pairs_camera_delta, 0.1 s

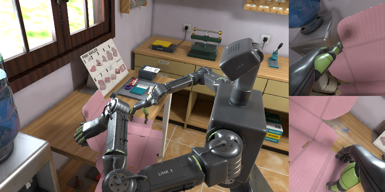R -34 138 1327, -11 91 40, -97 -17 14, 70, tips 15 5 125, 21 89 126, 4 90 126, -12 90 122, -27 91 109. L -211 181 973, -6 73 68, 99 -1 11, 0, tips 64 -96 79, 23 -80 104, 5 -84 111, -13 -78 106, -31 -69 91. Base. Camera 1644, 5 -85 -52

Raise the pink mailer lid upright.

R: position x=+1 y=+4 z=+3 rotation rx=-0.1 ry=+0.3 rz=-0.4 grip=+1 thumb thumb_x=+0 thumb_y=+0 thumb_z=+0 index index_x=+0 index_y=+0 index_z=+0 middle middle_x=+0 middle_y=-1 middle_z=+0 ring ring_x=+0 ring_y=+0 ring_z=+0 little little_x=+0 little_y=+2 little_z=-1 | L: position x=-23 y=+8 z=+10 rotation rx=-0.5 ry=-0.9 rz=-0.4 grip=+1 thumb thumb_x=+0 thumb_y=+0 thumb_z=-1 index index_x=+0 index_y=-1 index_z=+0 middle middle_x=+0 middle_y=+1 middle_z=+1 ring ring_x=+0 ring_y=-1 ring_z=+0 | base forward=+0 left=+0 turn_left=+0.0
